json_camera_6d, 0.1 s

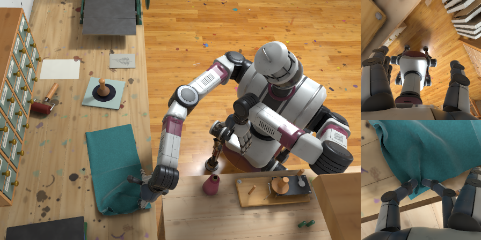R -149 293 1187, -43 46 78, 15 -81 57, 8, tips 0 -16 143, 23 99 132, 0 9 144, -23 100 131. L 208 77 1282, -10 55 83, -78 -56 28, 126, tips 0 76 145, 23 -74 147, 0 -74 147, -23 -74 147. Camera 1189, 10 -55 -83
{"right": {"position": [-0.149, 0.293, 1.187], "rotation": [-0.890, -0.358, -0.282, 0.147, -0.812, 0.565], "gripper": 0.008, "thumb": [0.000, -0.016, 0.143], "index": [0.023, 0.099, 0.132], "middle": [0.000, 0.009, 0.144], "ring": [-0.023, 0.100, 0.131]}, "left": {"position": [0.208, 0.077, 1.282], "rotation": [-0.620, 0.616, -0.486, -0.778, -0.564, 0.278], "gripper": 0.126, "thumb": [0.000, 0.076, 0.145], "index": [0.023, -0.074, 0.147], "middle": [0.000, -0.074, 0.147], "ring": [-0.023, -0.074, 0.147]}}

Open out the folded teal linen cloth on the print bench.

{"right": {"position": [-0.150, 0.299, 1.196], "rotation": [-0.890, -0.359, -0.282, 0.148, -0.811, 0.566], "gripper": 0.015, "thumb": [0.000, -0.019, 0.145], "index": [0.023, 0.103, 0.129], "middle": [0.000, 0.017, 0.147], "ring": [-0.023, 0.103, 0.129]}, "left": {"position": [0.208, 0.077, 1.282], "rotation": [-0.621, 0.616, -0.485, -0.778, -0.564, 0.278], "gripper": 0.126, "thumb": [0.000, 0.076, 0.145], "index": [0.023, -0.074, 0.147], "middle": [0.000, -0.074, 0.147], "ring": [-0.023, -0.074, 0.147]}}
